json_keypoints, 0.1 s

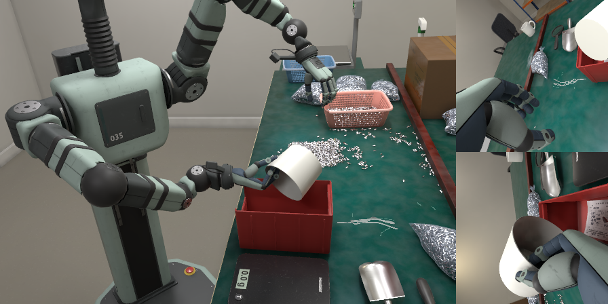R 416 261 960, 21 83 52, 70 24 -67, 0, tips 13 31 105, 18 41 105, 3 41 105, -11 43 103. L 330 488 1035, 0 0 -100, -100 -8 0, 36, tips 13 -15 104, 18 -64 106, 4 -63 105, -10 -64 102. Camera 1104 -302 1487, -74 46 -48, 56 82 -8
{"right": {"points": [390.5, 161.6, 897.2, 409.2, 258.3, 966.5, 423.3, 263.1, 953.1], "thumb": [12.6, 30.6, 104.7], "index": [18.5, 40.6, 105.0], "middle": [3.0, 40.8, 104.9], "ring": [-11.1, 42.9, 103.5]}, "left": {"points": [329.2, 488.7, 1154.9, 301.8, 486.0, 1034.9, 357.3, 490.6, 1035.0], "thumb": [12.7, -15.2, 104.4], "index": [17.8, -63.7, 105.6], "middle": [3.7, -63.3, 105.1], "ring": [-10.1, -64.4, 101.8]}}

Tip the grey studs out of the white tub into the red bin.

{"right": {"points": [391.0, 160.0, 885.9, 411.1, 251.5, 961.5, 424.9, 257.2, 948.3], "thumb": [13.3, 53.7, 95.2], "index": [15.5, 25.7, 98.0], "middle": [3.4, 37.7, 103.4], "ring": [-10.1, 39.0, 101.5]}, "left": {"points": [329.2, 488.7, 1154.9, 301.4, 486.0, 1034.9, 357.6, 490.6, 1035.0], "thumb": [12.5, -15.0, 104.4], "index": [17.8, -63.5, 105.6]}}
